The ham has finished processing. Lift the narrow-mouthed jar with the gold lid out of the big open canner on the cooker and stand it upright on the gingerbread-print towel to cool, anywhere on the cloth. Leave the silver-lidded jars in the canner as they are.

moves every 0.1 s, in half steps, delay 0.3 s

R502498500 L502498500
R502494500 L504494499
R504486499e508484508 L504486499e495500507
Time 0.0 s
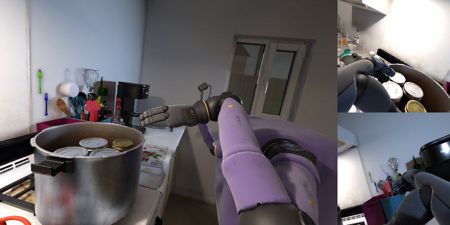C510 R516546509444531423419458542082t517489604i526592607m507592607e602605525 L497527367437551559570505571082t517511604i526408607m507408607e544544293

R504474499e515468511 L504474499e492496510
R506464501e514458509 L504464499e494486512
R504458499e512452509 L506456499e496478511
R502448500e509446512 L504448499500500502500e493472514
R502444500500500502500e505444513 L502446502e491470516
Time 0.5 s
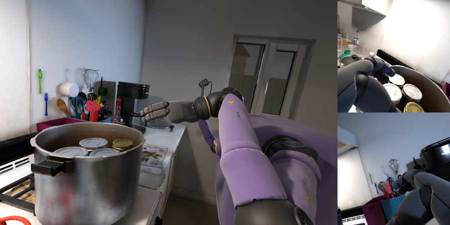C510 R516543509444531423419458542082t517489604i526592607m507592607e603602527 L498523367438551559570504571082t517511604i526408607m507408607e543544295

R502450500e506450509 L502452500e495470513
R502460500e507456503 L502460500e500472508
R504460499e506456501 L502460500e500472508
R504456499e505454503 L502458500e498470509
R502460500e505456503 L502458500e500470508
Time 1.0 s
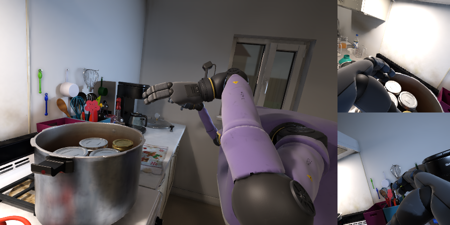C510 R516529509444530423420457542082t517489604i526592607m507592607e606585530 L498509367437551559570505571082t517511604i526408607m507408607e542534298

R502462500e504456501 L502460500e499470506
R502458500e502454502 L504458499e500470508
R502458500e504454501 L504458499e500470508
R502458500e505454503 L502458500e500468508
R502460500e504456501 L502460500e500470508
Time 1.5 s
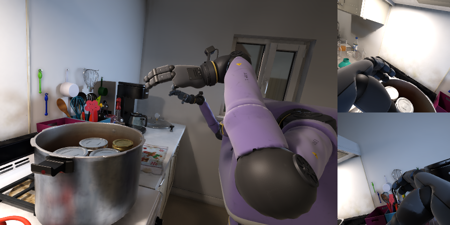C510 R517519509444530423420457541082t517489604i526592607m507592607e608576531 L498500367437551559570505571082t517511604i526408607m507408607e542528300

R502458500e502454502 L502460500e500470508
R502458500e502454502 L502458500e498470509
R502456500e503454503 L502456500e496468511
R502458500e503454503 L502458500e498470511
R504458499e503454503 L502458500e496470511
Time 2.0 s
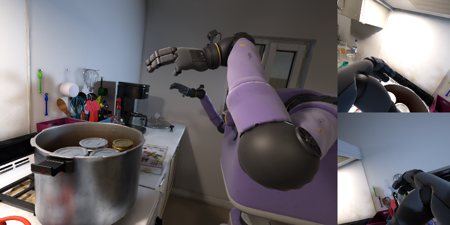C510 R516507509444530423420457541082t517489604i526592607m507592607e610561531 L498488367437551559570505571082t517511604i526408607m507408607e542518302

R504460499500500498500e505456503 L502460500e496474511
R502460500e503454503 L502460500e495474513
R502462500e505456503 L502462500500500500500e495478515
R502470500e511460502 L502470500e499484513
R502480500e509470502 L504480499e497494515
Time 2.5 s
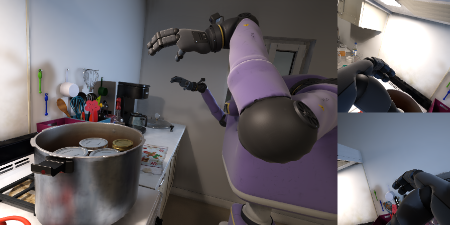C510 R516497509444531423419458542082t517489604i526592607m507592607e611549532 L498477367437551559570505571082t517511604i526408607m507408607e541510305

Re505486503 Le495506513
L502496500
hold
hold
hold
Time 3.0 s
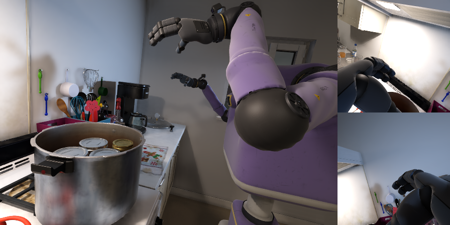C510 R516493509444531423419458542082t517489604i526592607m507592607e613542533 L498473367437551559570505571082t517511604i526408607m507408607e541509308

L502500502496504501500
L499506504490508500500e510494481
L496514509484514502500e518488471
L492518512480518502500e519494473
L491524514476522503500
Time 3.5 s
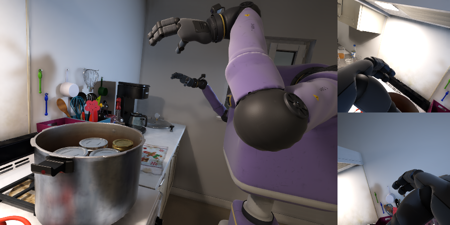C510 R516493509444530423419458542082t517489604i526592607m507592607e613542533 L497473367438552559572506569082t517511604i526408607m507408607e541509308

L489526517472526504500
L490528519470526503500
L489526517472526504500
L489528517472526504500
L491528516472526504500e504510499
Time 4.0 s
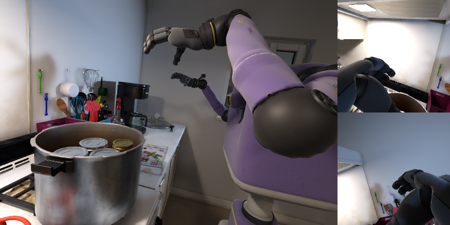C510 R516493509444530423419458542082t517489604i526592607m507592607e613542533 L494481372449566556584523549082t517511604i526408607m507408607e546508301

L491526516472526504500e499512506
L489528517472526502500e499506504
L489528515472524502500
L489528515472524504500
L489528515472526504500
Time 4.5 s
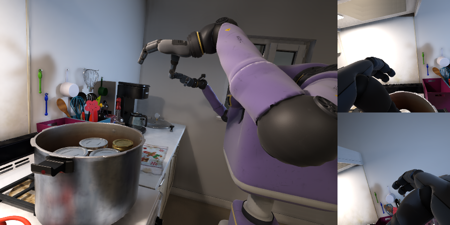C510 R516492509444530423419458542082t517489604i526592607m507592607e613542533 L491489376459577549591535522082t517511604i526408607m507408607e547510301

L489530515470526505500
L491528514472526504500
L489528515472526504500
L489528513472526504500
L489530513472526504500
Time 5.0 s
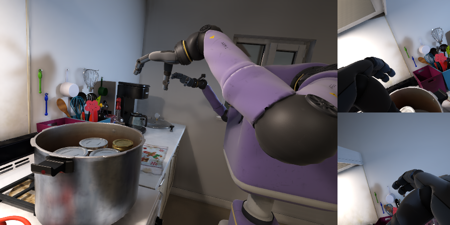C510 R516493509444530423419458542082t517489604i526592607m507592607e613542533 L487499380467588533591539486082t517511604i526408607m507408607e546510302

L491530512472526504500
L491530512470526505500
L488530511470526505500
L490532510472524502500
L490532510472524504500
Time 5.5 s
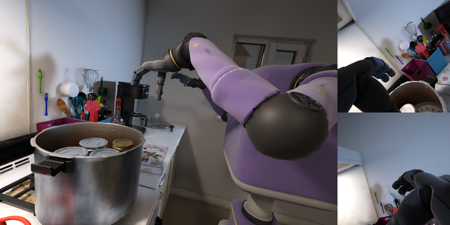C510 R516492509444530423419458542082t517489604i526592607m507592607e613542533 L484507383470594518584535458082t517511604i526408607m507408607e544510304

L490532510472526504500
L490532509472526504500
L489532507472526504500
L489530507472526504500
L489530507472524504500
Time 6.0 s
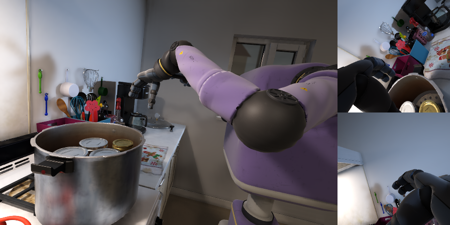C510 R516492509444530423419458542082t517489604i526592607m507592607e613542533 L479517386469595498568521429082t517511604i526408607m507408607e540509309

L491530504474522504500
L493526504478520503500
L492524502486512501500
L492522502492506502500
L496512499
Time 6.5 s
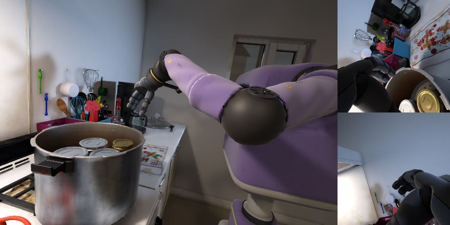C510 R516493509444530423419458542082t517489604i526592607m507592607e613542533 L476526387464591482550503413082t517511604i526408607m507408607e537509314

hold
L503498497
hold
hold
hold
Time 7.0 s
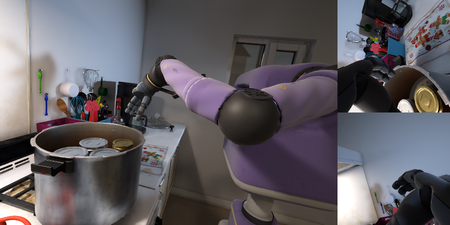C510 R516492509444530423419458542082t517489604i526592607m507592607e613542533 L474529387462590480547500412082t517511604i526408607m507408607e537510315

L504496499
L504494499
L503494497
hold
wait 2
L498510498
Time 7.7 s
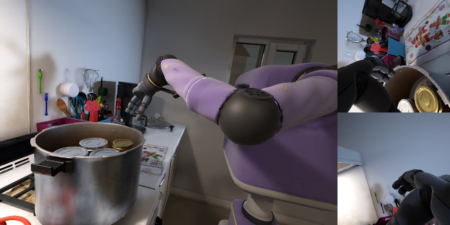C510 R516492509444530423419458542082t517489604i526592607m507592607e613542533 L475529387462590480547500412082t517511604i526408607m507408607e537510314

L494524499
L487542499
L483558498
L483564498
L487562497
L493552497
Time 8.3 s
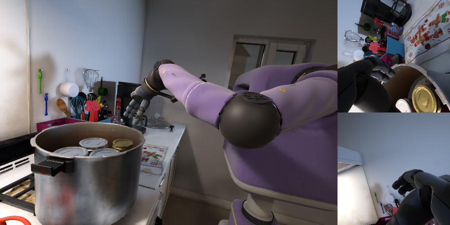C510 R516492509444530423419458542082t517489604i526592607m507592607e613542533 L473534387462590480547500412082t517511604i526408607m507408607e538512315

L500544498
L502536500
L502530500
L502526500
L502520498t500495501i500506500m500506500
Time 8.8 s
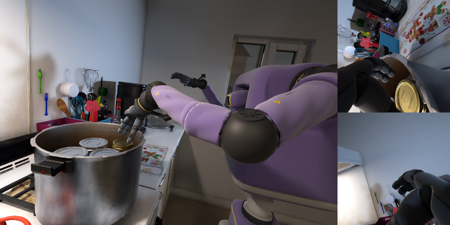C510 R516492509444530423419458542082t517489604i526592607m507592607e613542533 L469551387462590480547500412082t517511604i526408607m507408607e540519316

L503512497t500489501i500512500m500512500
L504504499t500488501i500512500m500512500
Lt500487500i500512500m500512500
Lt500497500i500512500m500512500
Lt500493501i500503500m500501500
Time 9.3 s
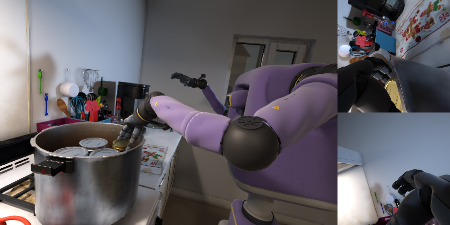C510 R516492509444530423419458542082t517489604i526592607m507592607e613542533 L469557387463590480547500412077t517506605i526413607m507413607e541522316

Lt500480500i500512499m500505500
Lt501466497i500520497m500509499
Lt501463496i500523496m500511499
L502494500t501463495i500524496m500513499
L502482500e494488499
L502466500
L500438502
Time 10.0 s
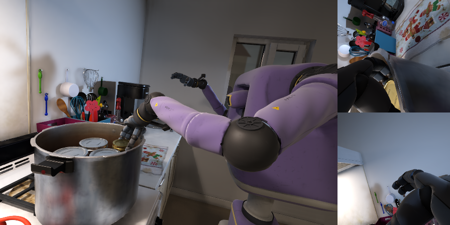C510 R516492509444530423419458542082t517489604i526592607m507592607e613542533 L469557386463590480547500412063t517499606i526421607m507421607e541522316

L500412502
L504388501
L504382501t495465495
L502380502
L502388502
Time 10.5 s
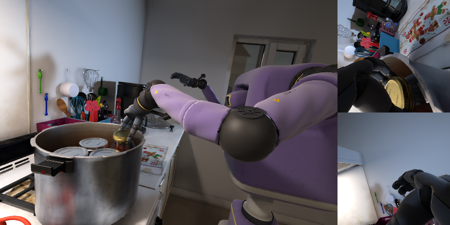C510 R516492509444530423419458542082t517489604i526592607m507592607e613542533 L469545386463591480547500412062t521499606i526421607m507421607e539517316

L502388502t494465495
L502388500
L504394499e484450518
L504406499e487452515
L504426499t494465495m501513499e489460515
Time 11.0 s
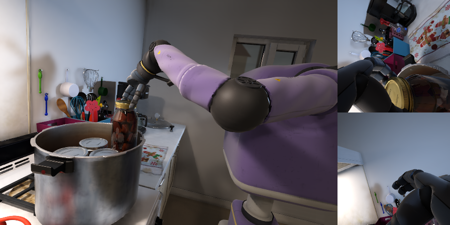C510 R516493509444530423419458542082t517489604i526592607m507592607e613542533 L469517387463591480547500412062t521499606i526421607m507421607e534505318

L504448501
L504468501500500500500
hold
hold
Lt494465495i501525496m501513499
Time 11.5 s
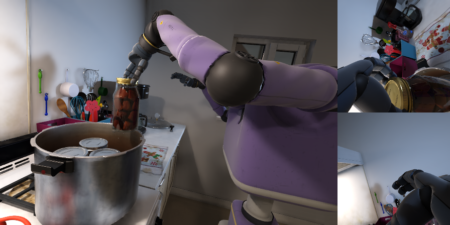C510 R516492509444530423419458542082t517489604i526592607m507592607e613543533 L469499387463591480547500412062t519499606i526421607m507421607e531495321

hold
hold
hold
L507488513
L509488529
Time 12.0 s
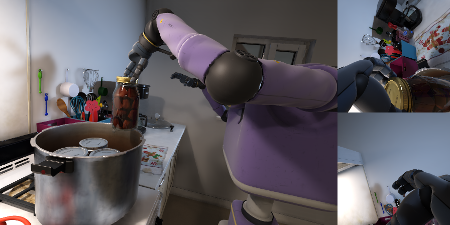C510 R516492509444530423419458542082t517489604i526592607m507592607e613543533 L469499386463591480547500412062t518499606i526421607m507421607e531495321

L512488553500502502500
L515490573
L519488590500504502500
L521488602500506502500
L520488606500508502500
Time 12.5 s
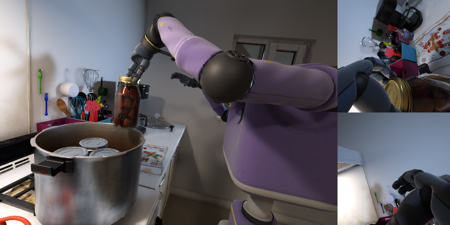C510 R516492509444531423419458542082t517489604i526592607m507592607e613543533 L470499394463591480546500411062t517499606i526421607m507421607e529494325

L520490606500508502500t494465495i501525496m501513499
L522492604500510502500
L522496604500512502500e499482586
L522504604500512502500e505484583
L520514598500512502500
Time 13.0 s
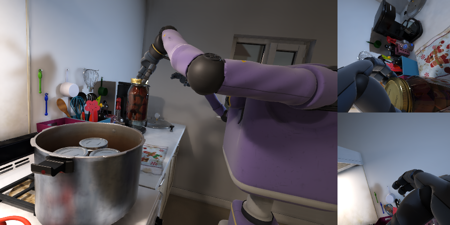C510 R516493509444530423419458542082t517489604i526592607m507592607e613543533 L473499422462591483541500409062t517499606i526421607m507421607e525492346

L519534592500512502500
L516546587500510502500
L515560575500510502500
L514570562500510502500e517526549
L515584550500510502500e512516534
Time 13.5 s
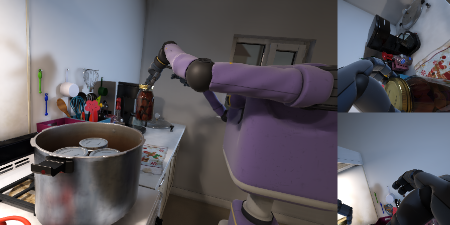C510 R516493510444530423419458542082t517489604i526592607m507592607e613542533 L477507450460590487531500405062t516499606i526421607m507421607e526491367

L513588538500508502500e510508524
L509592529e511506522
L507594521502504500500t497465495i501525496m501514499e512518526
L507592513e514536524
L508586506e516544523
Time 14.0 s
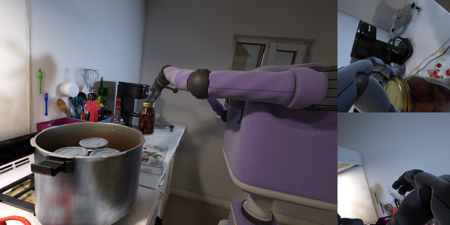C510 R516493509444530423419458542082t517489604i526592607m507592607e613543533 L479531466458590490523500403062t516499606i526421607m507421607e530497379

L507572503e516540523
L506556499e515532519
L506544499e515528519
L505534497e512520516
L505522497e509512512
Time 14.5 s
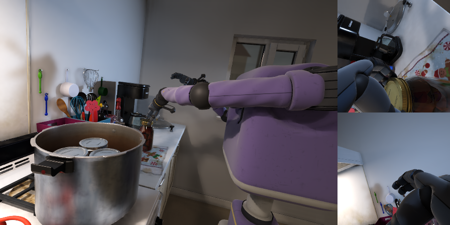C510 R516493509444530423419458542082t517489604i526592607m507592607e613542533 L479556470458590491522500402062t516499606i526421607m507421607e533506384

L505514497e507510513
L505508497e507508511
L505508497e507506511
L505504497e507504511
L505504497e507504511
